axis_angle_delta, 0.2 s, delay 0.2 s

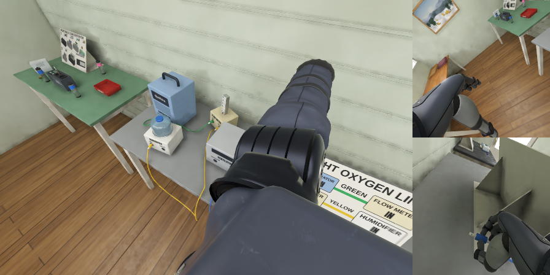R -45 -656 83, -10 -21 -97, -93 38 1, 3, tips 17 34 105, 18 58 107, 6 45 63, -10 43 56, -22 41 51. L 430 218 534, 0 0 -100, -100 0 0, 96, tips 15 12 123, 21 -106 124, 4 -106 125, -13 -107 122, -28 -104 102. Base. Head -58 50. Camera 91 -66 802, 34 -55 -77, -85 -53 0

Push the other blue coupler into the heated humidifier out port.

right position: 0.0 0.1 0.5; gripper: 0.0; thumb: 0.1 0.8 -0.4; index: 0.2 -1.0 -0.5; middle: 0.0 -0.1 0.1; ring: 0.0 0.0 0.0; little: 0.1 -0.1 0.1
left position: 0.0 0.0 0.4
base: 0.0 0.0 0.0
head: 0.1 0.0
